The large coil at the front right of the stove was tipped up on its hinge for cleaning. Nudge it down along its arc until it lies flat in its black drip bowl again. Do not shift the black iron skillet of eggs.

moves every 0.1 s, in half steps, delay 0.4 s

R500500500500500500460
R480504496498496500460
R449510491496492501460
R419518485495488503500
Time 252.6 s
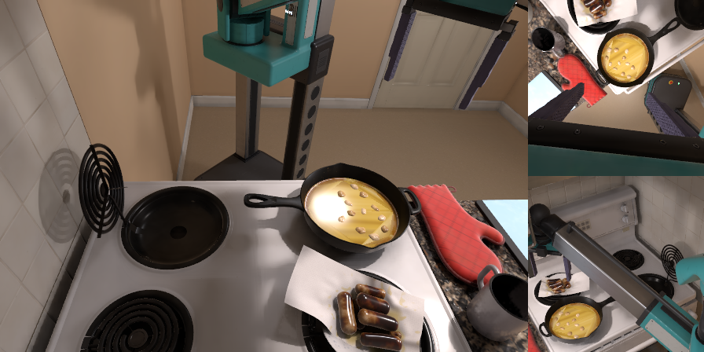C542 R577567384500600500425500566128e567507404

R408526479495484505460
R401530477493484505466
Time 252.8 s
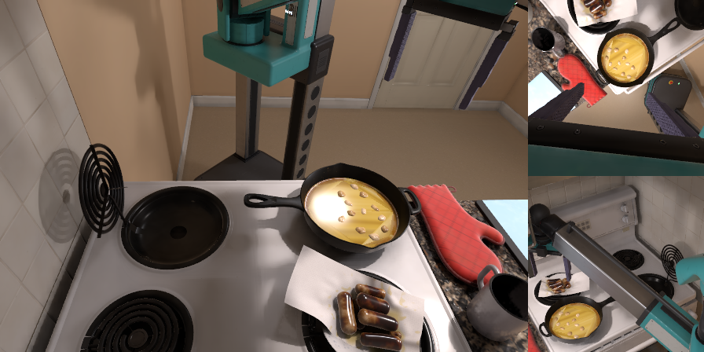C542 R577567384500600500425500566128e567507404

R398528481493484505500
R398526481493484507500
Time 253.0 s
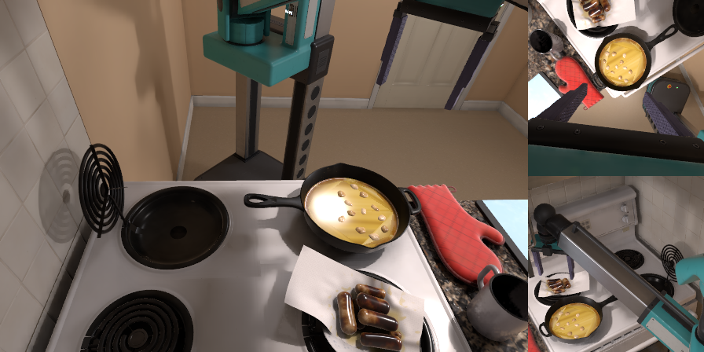C542 R570569383500600498422501563105e563508405

R400526479494482509500
R401526477496482509500
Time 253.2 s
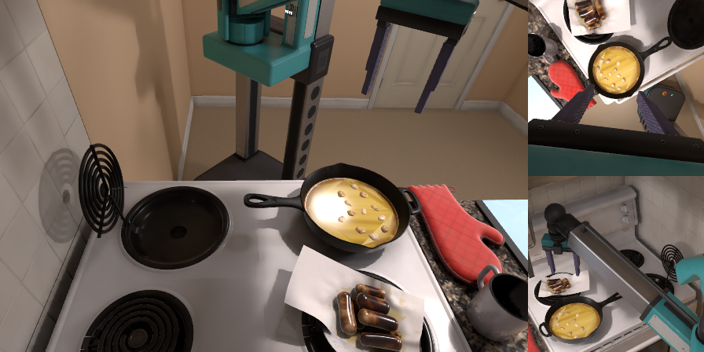C542 R560572380498600496418501558088e555510405

R396522480496484507500
R393522482494484507500
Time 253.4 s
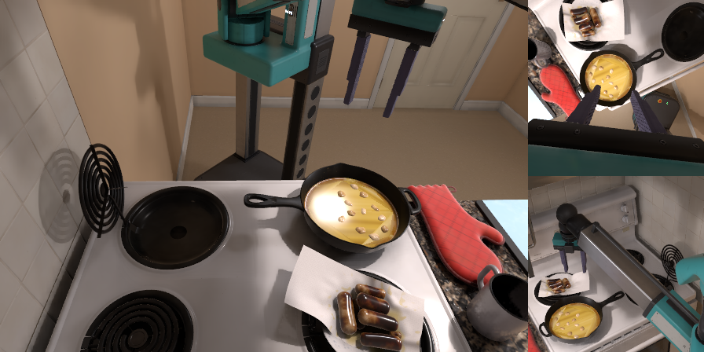C542 R548575378497600493415501553060e545513405

R395526482496484509500
R397526483498484510500
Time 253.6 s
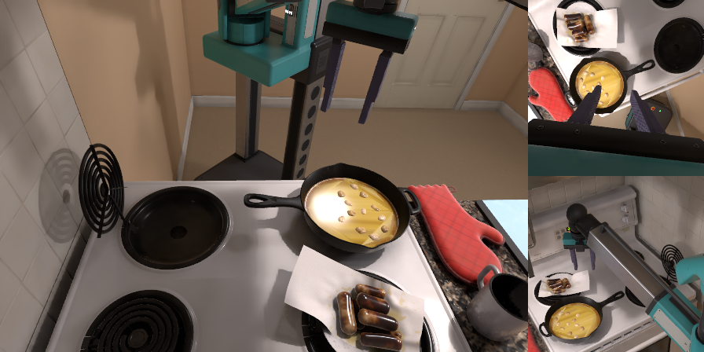C542 R538578376495599491412500547060e537516405

R393524482498484510500
R393522484498484510500
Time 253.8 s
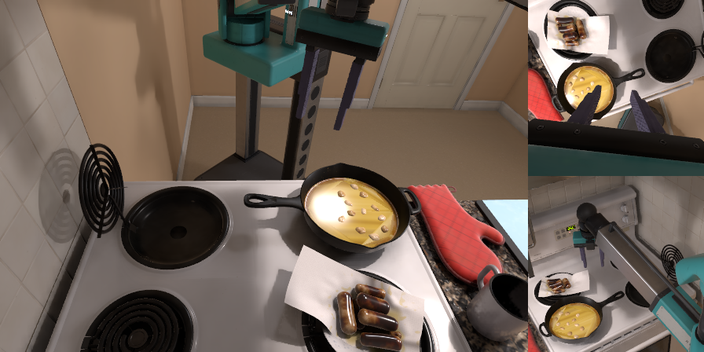C542 R526580374493599489409498541060e529519404

R397520485500486510500
R395518482500486512500
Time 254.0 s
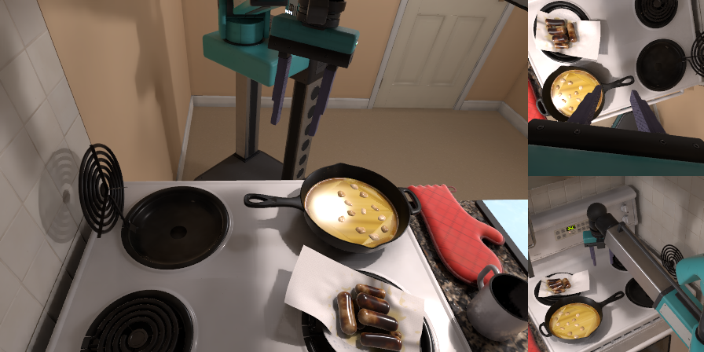C542 R515583372490599487407496536060e520522404

R390514479501484513500
R388510481504484511500
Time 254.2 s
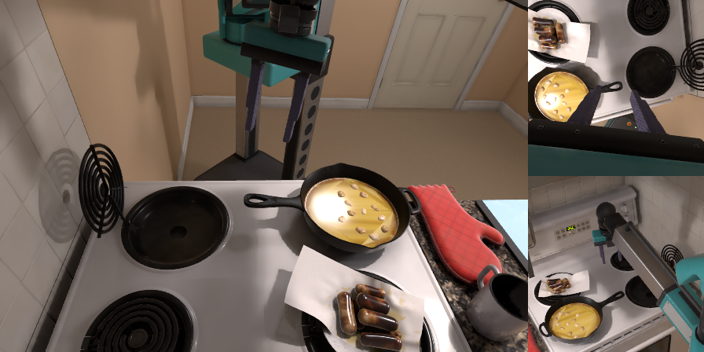C542 R504586370488598486405493530060e511524404

R391510484506486511500
R395510484506486511500
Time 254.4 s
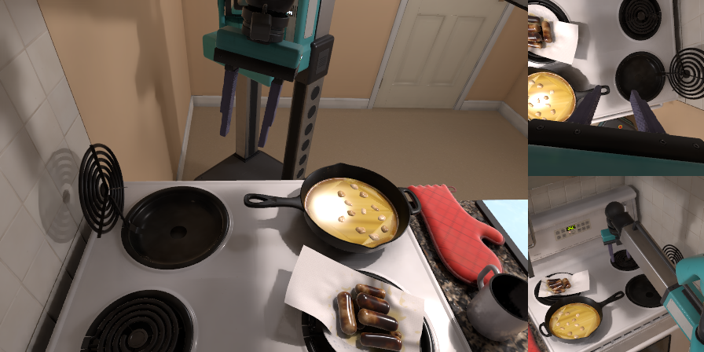C542 R492588369485598485404489525060e503527403

R397506485506484511500
R397504487508484512500
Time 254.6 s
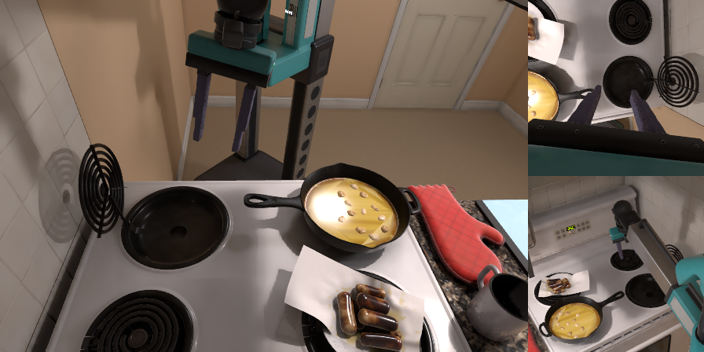C542 R480589366482597485403485518060e495528401

R397504487510486512500
R403504486510486512500
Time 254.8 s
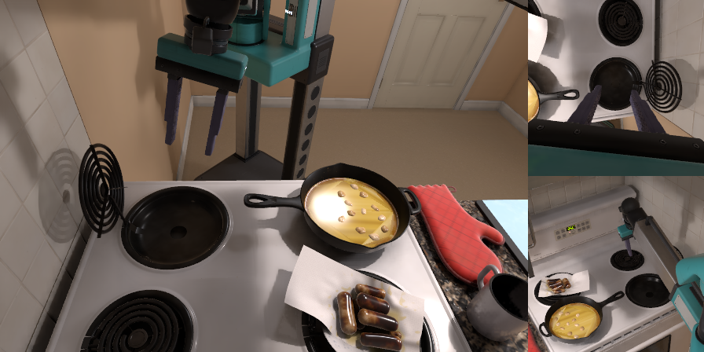C542 R469590365479597486403481513060e486529399

R415504488508488510500
R440502494505492507500
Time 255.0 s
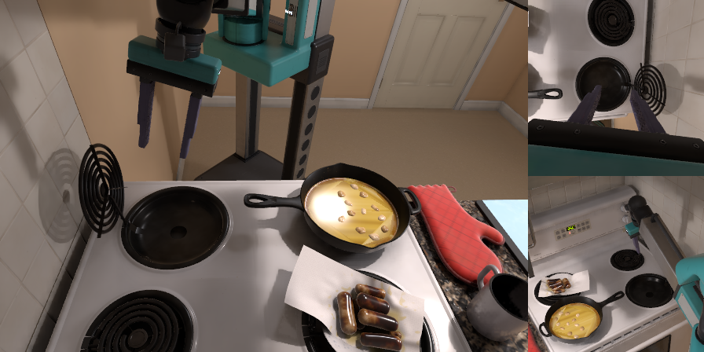C542 R458591363476596487403477506060e478530396

R474500497
hold
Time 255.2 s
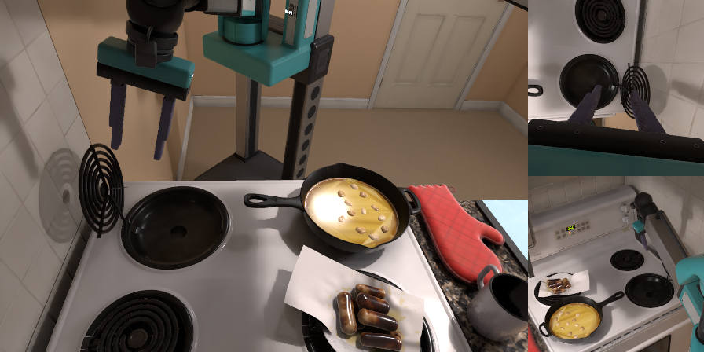C542 R447591362473596490404473500060e470531394

hold
R460510506
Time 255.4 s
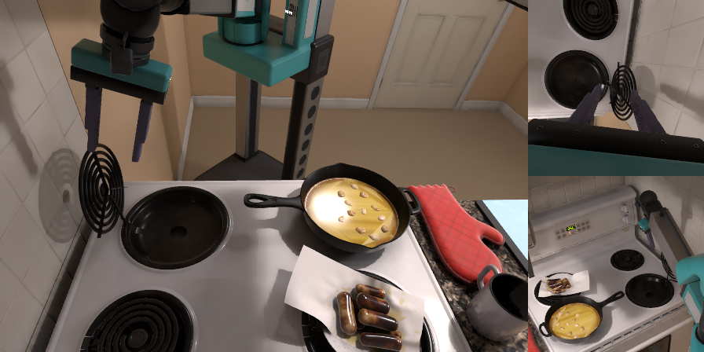C542 R438592361471595491405470495060e464532391

R422522510
R423540509
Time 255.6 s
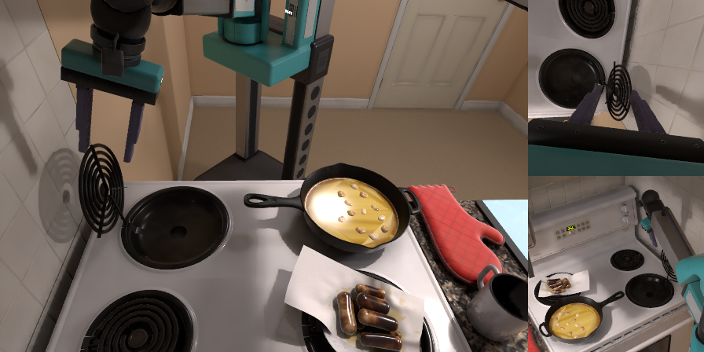C542 R436592360470595491405469494060e461532390

R449554502
R478572499
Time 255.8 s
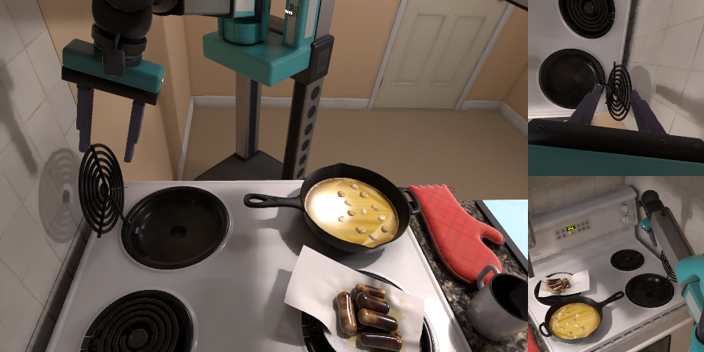C542 R436592360470595491405469494060e462532390

R498580502
R522574504
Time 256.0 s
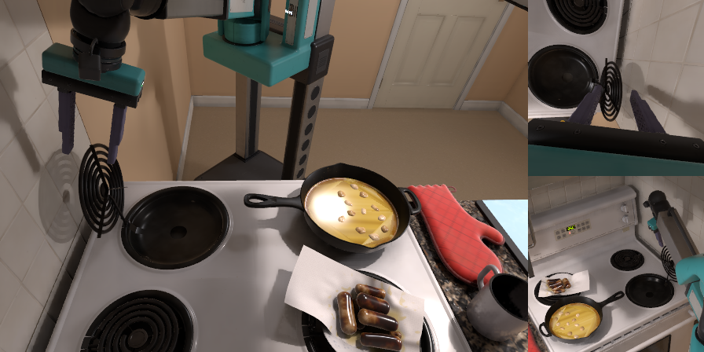C542 R426595362470595491405469494060e454534391

R546558503
R574534505
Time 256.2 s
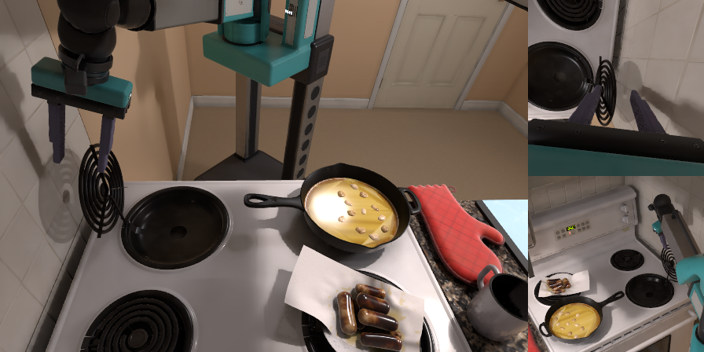C542 R422602362470595491405469494060e449539392

R593518505
R595516505
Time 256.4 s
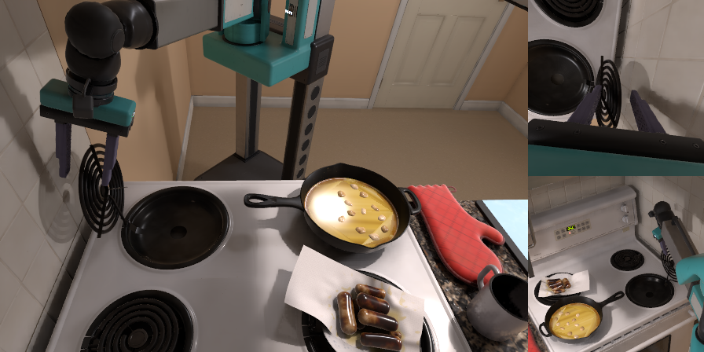C542 R422611362470595491405469494060e449547392

R589520506
R578526508
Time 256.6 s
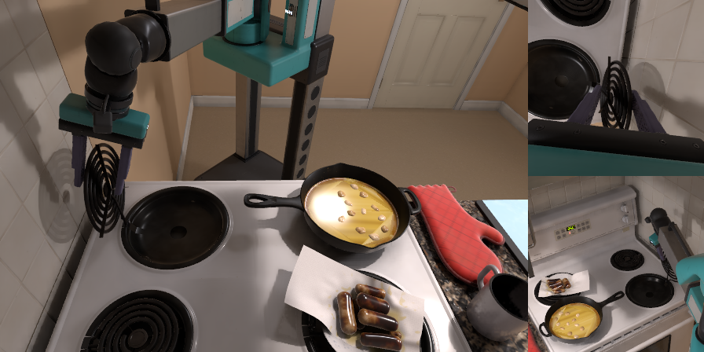C542 R428616363469595491405469494060e453553393

R570530508
R560534506
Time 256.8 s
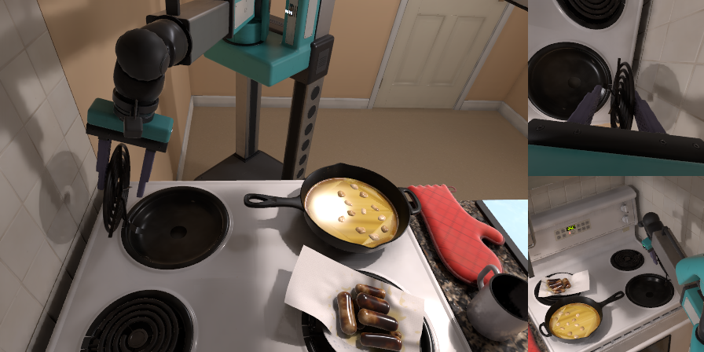C542 R438617363469595491405469494060e462554394

R552540505
R547544501
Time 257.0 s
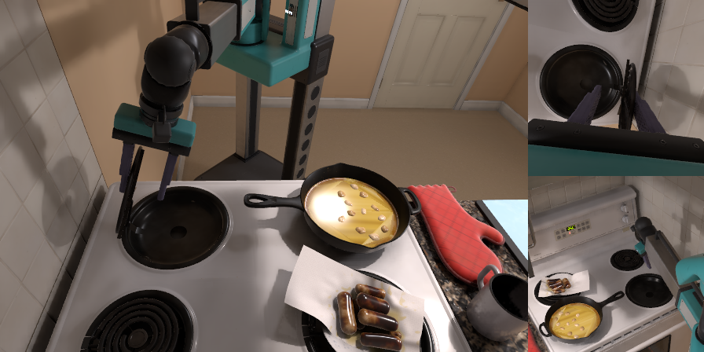C542 R448620364469595491405469494060e470556394

R543544501
R539542500
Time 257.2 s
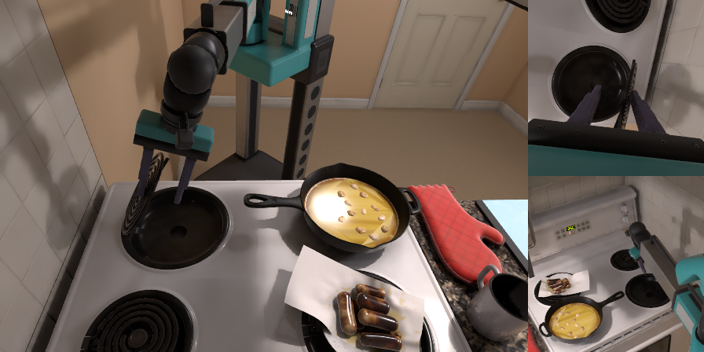C542 R455623365469595491405469494060e477559395

R533540501
R527540499
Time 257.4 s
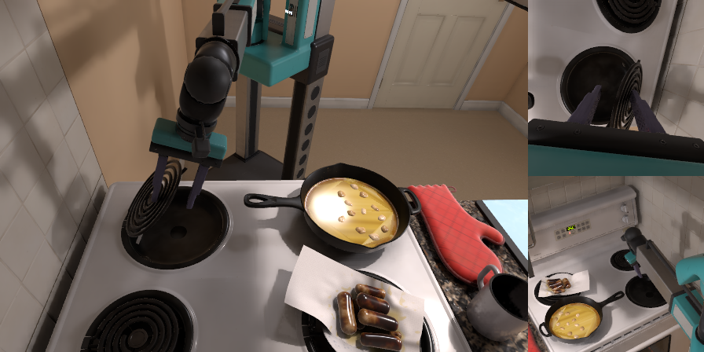C542 R460628365469595491405469494060e482563396

R524540501
R518534502
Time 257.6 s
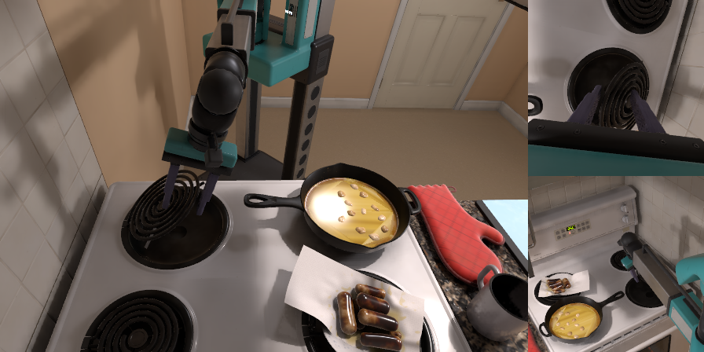C542 R465633365469595491405469494060e486567396

R510530500
R506526499
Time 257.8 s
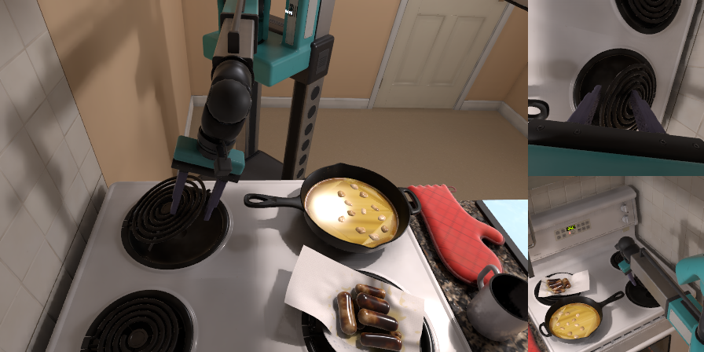C542 R468637365469595491405469494060e489571396

R507522497
R511514498
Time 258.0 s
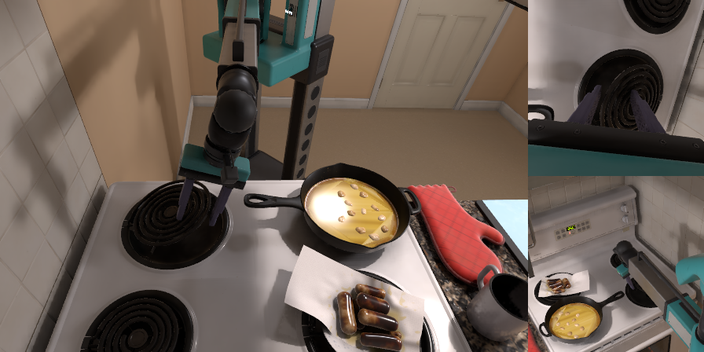C542 R471641365469595491405469494060e492575396

R513504499
R510498500
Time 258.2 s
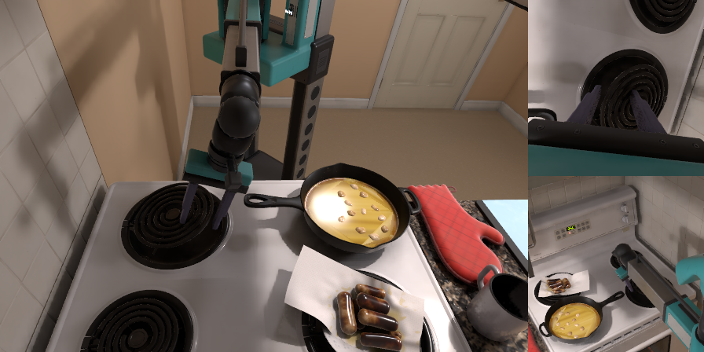C542 R472644365469595491405469494061e493578396

hold
hold
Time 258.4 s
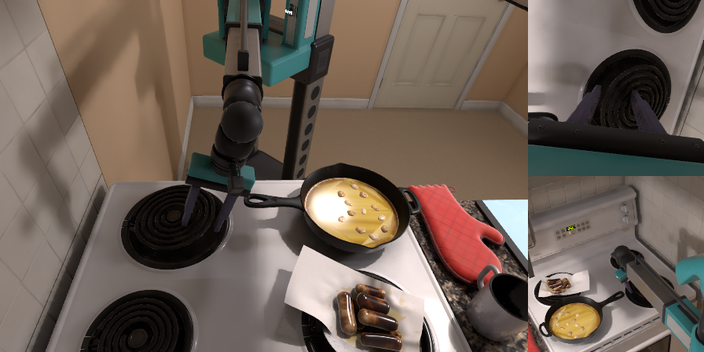C542 R473646365469595491405468495061e494580396

hold
R504470501
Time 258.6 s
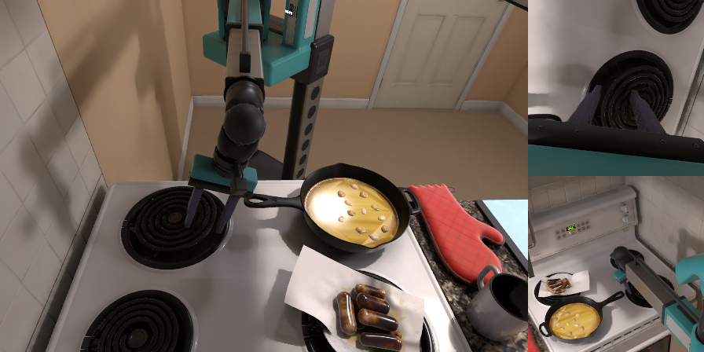C542 R474647365469595491405469494060e495580396

R508438500500500500540
R504410499500500500540
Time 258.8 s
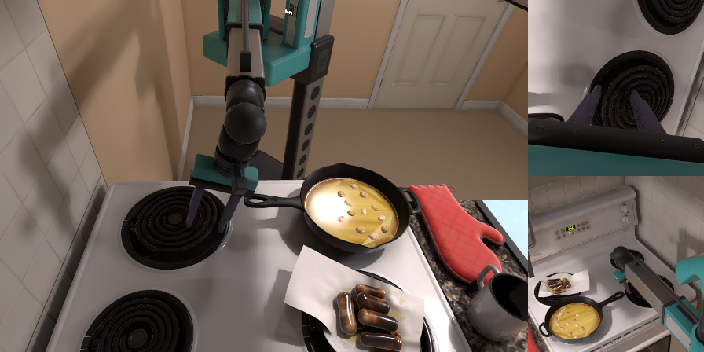C542 R475646365470595491405469494060e495580396

R498400500500500500540
R492398500500500500540
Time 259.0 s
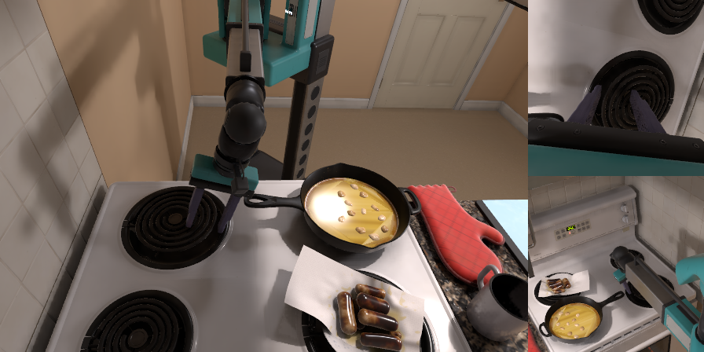C542 R475646365470595491405469494060e495580396

R489404502500500500540
R487418501500500500540
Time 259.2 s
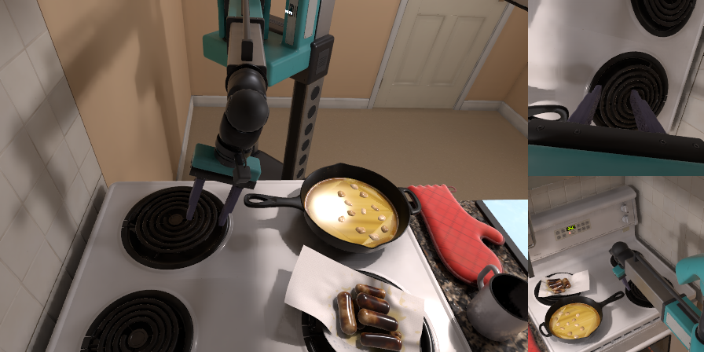C542 R476638365470595491405469494060e496574396

R485434501502500500529
R490462500
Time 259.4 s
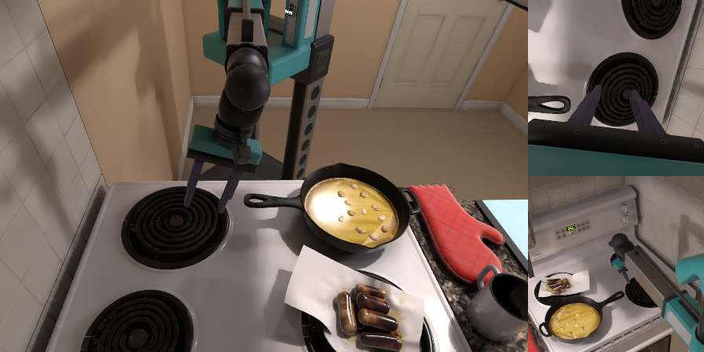C542 R475626365470595491405469494068e496565396

hold
R500500500
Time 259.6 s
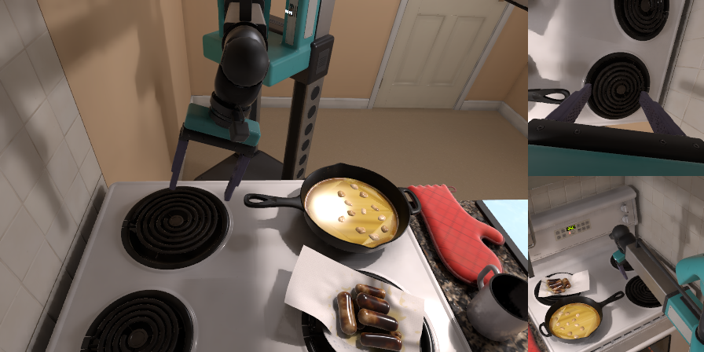C542 R474616365470595491405469494108e495556396

hold
hold
